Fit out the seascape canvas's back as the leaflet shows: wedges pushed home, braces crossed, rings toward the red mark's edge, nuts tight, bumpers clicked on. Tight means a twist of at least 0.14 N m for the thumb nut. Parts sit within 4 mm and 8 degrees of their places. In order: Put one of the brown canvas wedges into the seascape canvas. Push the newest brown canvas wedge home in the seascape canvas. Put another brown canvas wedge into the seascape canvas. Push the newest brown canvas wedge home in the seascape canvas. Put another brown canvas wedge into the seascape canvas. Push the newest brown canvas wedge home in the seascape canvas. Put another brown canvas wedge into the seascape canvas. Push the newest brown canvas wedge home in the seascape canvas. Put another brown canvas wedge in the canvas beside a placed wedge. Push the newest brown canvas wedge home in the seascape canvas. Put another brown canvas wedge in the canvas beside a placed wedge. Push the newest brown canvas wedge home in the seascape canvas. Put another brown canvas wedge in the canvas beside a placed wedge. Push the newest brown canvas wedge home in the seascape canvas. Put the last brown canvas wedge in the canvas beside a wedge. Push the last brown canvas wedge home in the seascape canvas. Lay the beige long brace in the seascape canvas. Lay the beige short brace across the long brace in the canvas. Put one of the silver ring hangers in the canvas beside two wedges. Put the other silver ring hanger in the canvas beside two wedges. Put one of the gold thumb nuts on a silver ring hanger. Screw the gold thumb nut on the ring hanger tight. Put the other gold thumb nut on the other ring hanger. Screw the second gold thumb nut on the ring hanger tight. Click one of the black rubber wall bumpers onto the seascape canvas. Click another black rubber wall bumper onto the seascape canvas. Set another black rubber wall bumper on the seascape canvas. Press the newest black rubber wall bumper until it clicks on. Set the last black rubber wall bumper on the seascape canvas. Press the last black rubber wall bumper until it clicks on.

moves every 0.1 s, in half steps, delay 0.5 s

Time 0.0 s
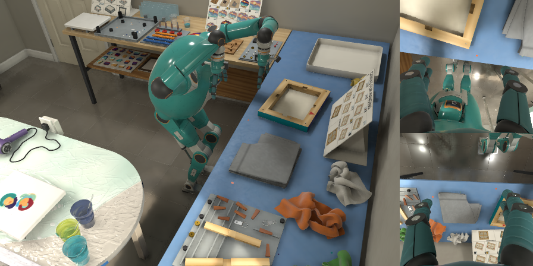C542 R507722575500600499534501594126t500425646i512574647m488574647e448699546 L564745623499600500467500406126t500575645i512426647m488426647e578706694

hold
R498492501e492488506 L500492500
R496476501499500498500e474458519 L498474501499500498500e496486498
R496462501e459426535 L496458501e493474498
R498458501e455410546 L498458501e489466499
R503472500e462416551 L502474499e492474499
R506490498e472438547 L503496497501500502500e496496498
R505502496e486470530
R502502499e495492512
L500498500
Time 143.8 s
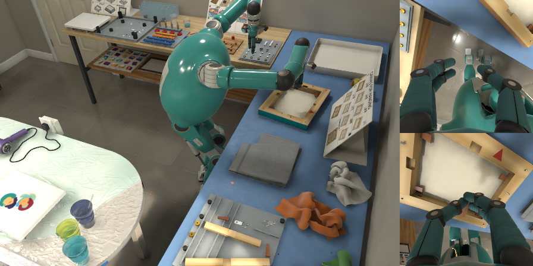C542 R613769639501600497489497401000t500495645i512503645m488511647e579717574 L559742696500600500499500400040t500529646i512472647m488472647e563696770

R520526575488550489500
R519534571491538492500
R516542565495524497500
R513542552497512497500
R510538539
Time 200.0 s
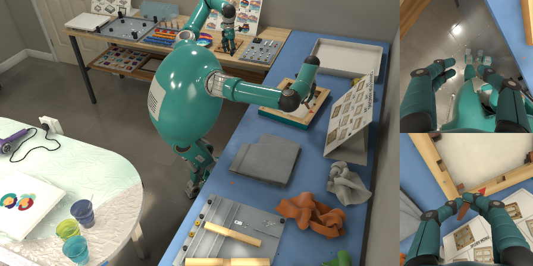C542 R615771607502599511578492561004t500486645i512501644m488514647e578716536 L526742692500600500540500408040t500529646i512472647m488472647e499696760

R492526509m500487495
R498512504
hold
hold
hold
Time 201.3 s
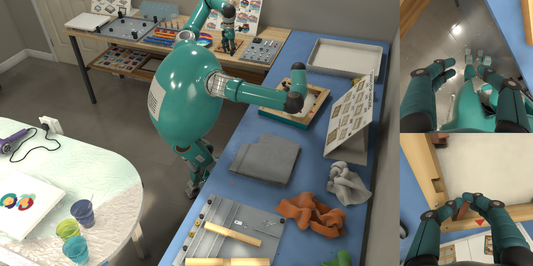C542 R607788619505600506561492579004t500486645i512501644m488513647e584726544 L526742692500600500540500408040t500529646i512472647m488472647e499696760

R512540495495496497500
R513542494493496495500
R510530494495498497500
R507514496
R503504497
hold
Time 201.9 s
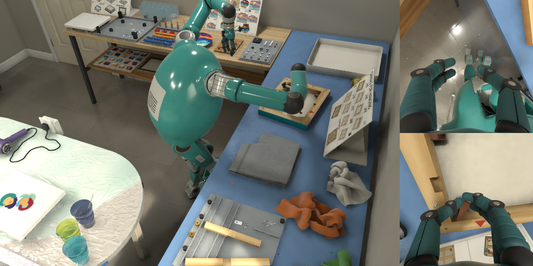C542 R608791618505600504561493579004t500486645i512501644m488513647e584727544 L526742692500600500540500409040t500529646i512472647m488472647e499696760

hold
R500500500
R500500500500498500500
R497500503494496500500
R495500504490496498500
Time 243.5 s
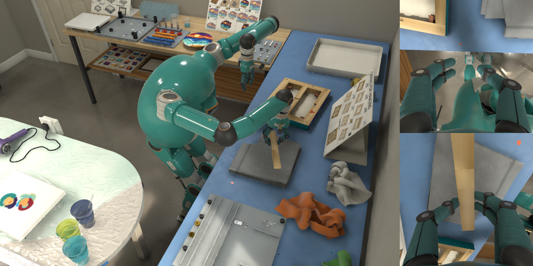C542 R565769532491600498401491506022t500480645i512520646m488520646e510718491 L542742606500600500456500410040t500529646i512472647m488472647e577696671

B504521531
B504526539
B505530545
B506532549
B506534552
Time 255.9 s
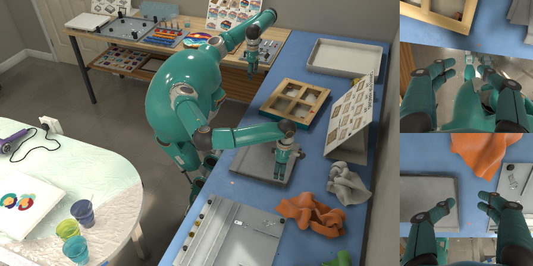C542 R566770488501600499464500407042t500470645i512529647m488529647e491715482 L551742628500600500466500406040t500529646i512472647m488472647e579696696

R469512424501456502500t500506499i500495499m500496499
R467512418501454502500t500503500i500498500m500497500
R467520421500458500500t500506499i500494499m500495499
R469530427500466500500t500500501i500499500m500499500
R475542437500478500500
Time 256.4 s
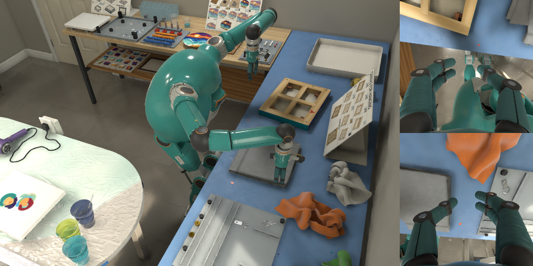C542 R563771480501600499479499402032t500475645i512524647m488524647e489715481 L551742628500600500466500406040t500529646i512472647m488472647e579696696

R480548449499490498500i500502500
R483548459497496500500t500499500
R486542465i500501500
R492530475500500500500
R495518485
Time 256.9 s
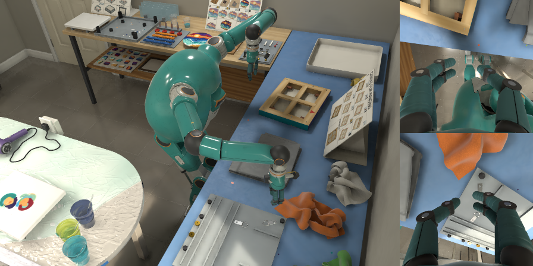C542 R554777459500600501515501401023t500479645i512519646m488520646e483717480 L551742628500600500466500406040t500529646i512472647m488472647e579696696

R498508494
hold
hold
R500500500
hold
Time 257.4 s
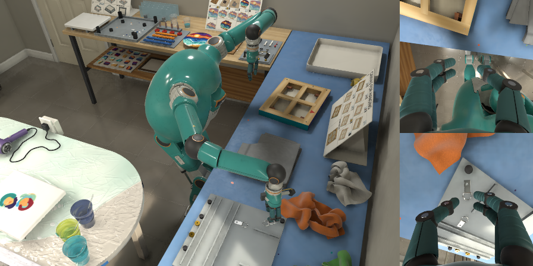C542 R551788449500600500518500402026t500478646i512521646m488521646e483721479 L551742628500600500466500406040t500529646i512472647m488472647e579696696

hold
R501500502
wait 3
R503514500500502500500
R503528500500506500500
R503536500500506500500
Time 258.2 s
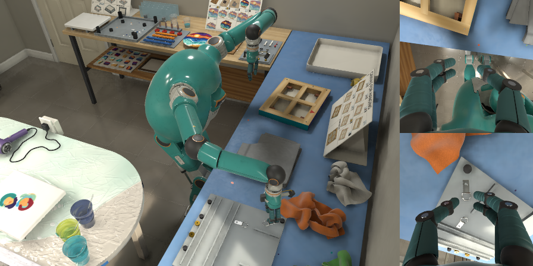C542 R551789449500600500518500402026t500478646i512521646m488521646e483722479 L551742628500600500466500406040t500529646i512472647m488472647e579696696

R503538500499504498500
R502534499
R500522500500502500500
R500512500
R500508500
hold
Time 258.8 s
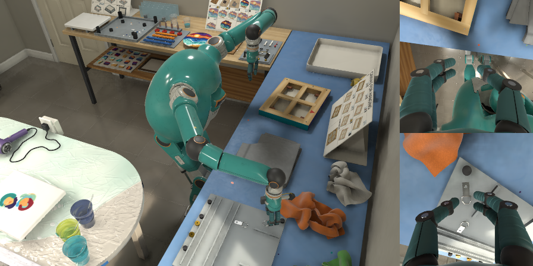C542 R551794449500600500515500401026t500478646i512521646m488521646e484724479 L551742628500600500466500406040t500529646i512472647m488472647e579696696

R500502500
hold
hold
Rt500505500i500495500m500496500
hold
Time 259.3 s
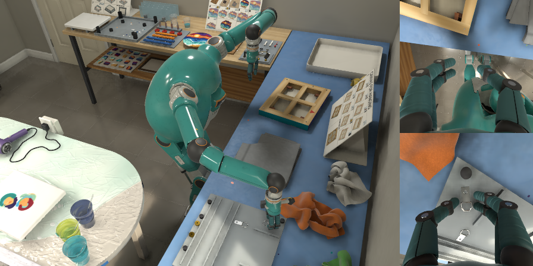C542 R552799449500600500513500401026t500478646i512521646m488521646e485726480 L551742628500600500466500406040t500529646i512472647m488472647e579696696

Rt500505500
Rt500505500i500495500m500496500
Rt500505500i500495500m500496500
Rt500505500i500495500
Rt500505500i500495500m500496500
Rt500505500i500495500m500496500
Rt500506500i500495500m500496500
Rt500506500i500495500m500501500
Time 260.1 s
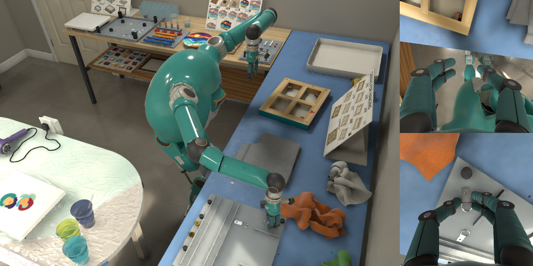C542 R552799449500600500513500401016t500483646i512516646m488517646e485726480 L551742628500600500466500406040t500529646i512472647m488472647e579696696

Rt500502499i500499500m500499500
Rt500505498i500497499m500496499
R499502498t500508496i500494497m500492498
Rt500510495i500492496m500491497
R500502500
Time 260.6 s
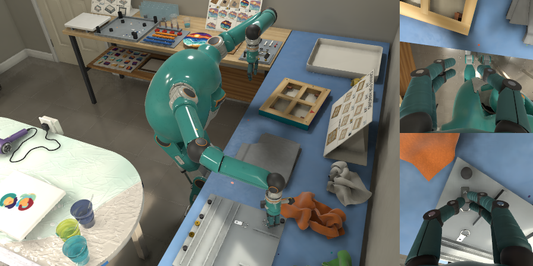C542 R552799449501600500513500401004t500490646i512509647m488512647e485726480 L551742628500600500466500406040t500529646i512472647m488472647e579696696

Rt500509496i500493497m500493497
Rt500510495m500492497
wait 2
R500496500
R501490502
R503474503500502500500t500507497i500495498m500494498
R504460507500506500500
R509450523500518500500
R517448541500534500500
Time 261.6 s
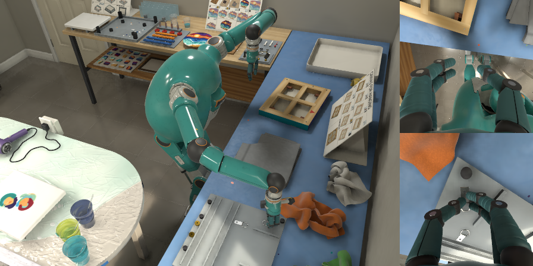C542 R552799449500600500513500401002t500491646i512507647m488512647e485726480 L551742628500600500466500406040t500529646i512472647m488472647e579696696

R528458563500552500500
R536472582500566500500
R541480591500574500500
R542482593500578500500t500509496i500494497m500493497
R542484596500580500500t500510496i500493497m500492497
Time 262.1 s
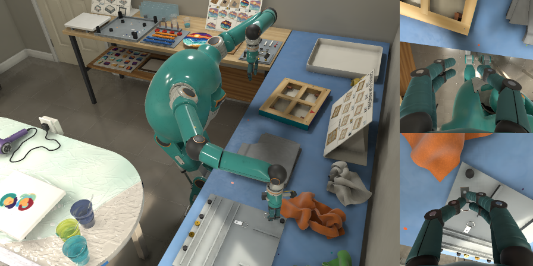C542 R553790453500600500503500400002t500491646i512507647m488512647e484723479 L551742628500600500466500406040t500529646i512472647m488472647e579696696

R543484597500582500500
R543484597500582500500t500510495e547496515
R543484597502580499500e550492518
R542484596503580500500
R542484598501582502500
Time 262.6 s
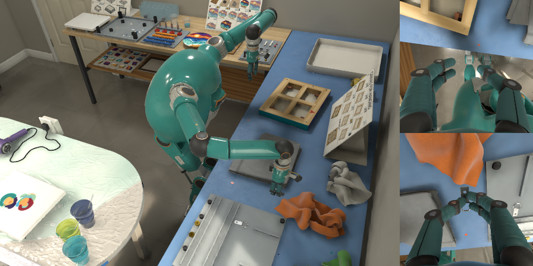C542 R563782476500600499441499419002t500491646i512507647m488512647e488720480 L551742628500600500466500406040t500529646i512472647m488472647e579696696

R542486598500580500500
R543484597499580498500
R542482596500580500500
R542484596500580500500
R542484596500582500500
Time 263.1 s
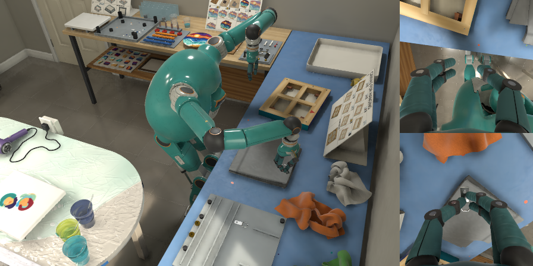C542 R575778504500600500401500483002t500491645i512507647m488512647e501719485 L551742628500600500466500406040t500529646i512472647m488472647e579696696

R542484596500580500500
R537484587499572498500
R531488573499560498500
R523492551502544499500
R513494531502528499500
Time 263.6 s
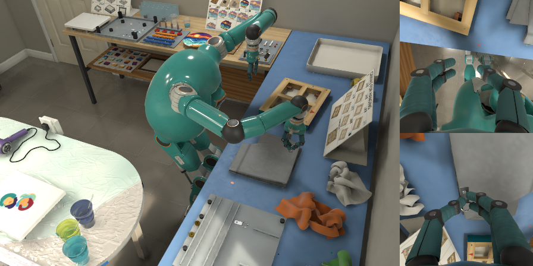C542 R586773531500600500417500556002t500491645i512507647m488512647e518719496 L551742628500600500466500406040t500529646i512472647m488472647e579696696

R506496513t500507497i500495498m500494498
R501500504500504500500
hold
hold
hold
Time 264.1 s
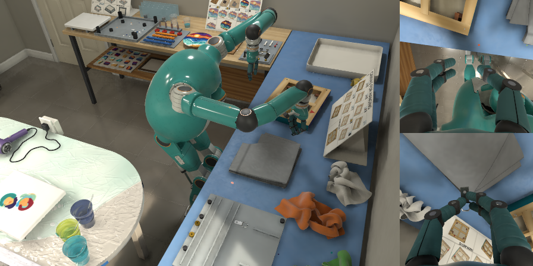C542 R595770550500600500459500591002t500491645i512507647m488512647e532718510 L551742628500600500466500406040t500529646i512472647m488472647e579696696

hold
R499500498
hold
R499500498
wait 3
B499502500
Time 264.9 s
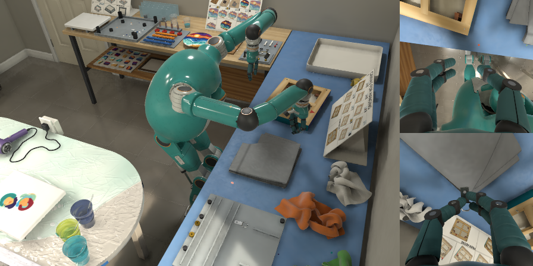C542 R595770551500600500463500593002t500491645i512507647m488512647e533718511 L551742628500600500466500406040t500529646i512472647m488472647e579696696

B495509501
B490517502
B486524503
B485527503
B486525502
B489519502
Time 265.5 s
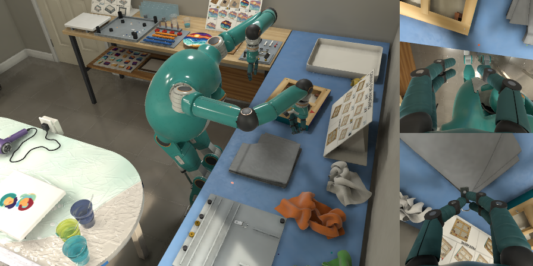C542 R595770552500600501463499593002t500491645i512507647m488512647e532718511 L551742628500600500466500406040t500529646i512472647m488472647e579696696

B494510501
hold
hold
hold
hold
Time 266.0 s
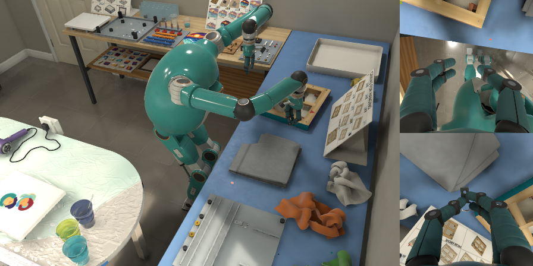C542 R593770568500600500462500592002t500491645i512507647m488512647e531718525 L548742645500600500467500406040t500529646i512472647m488472647e575696711

hold
hold
hold
R504502507500508500500
R506502519500520500500
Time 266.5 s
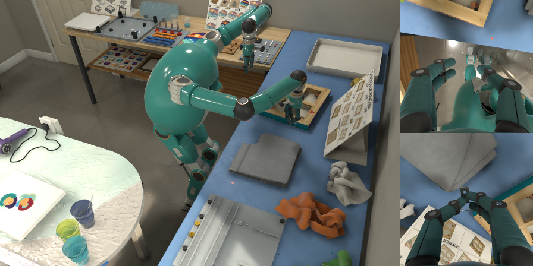C542 R592770569500600500462500592002t500491645i512507647m488512647e531718528 L548742645500600500467500406040t500529646i512472647m488472647e575696714

R512504532500534500500
R515506542499548498500
R520508554499560498500
R522508563500568500500
R523510567500570500500t500509496i500494497m500493497
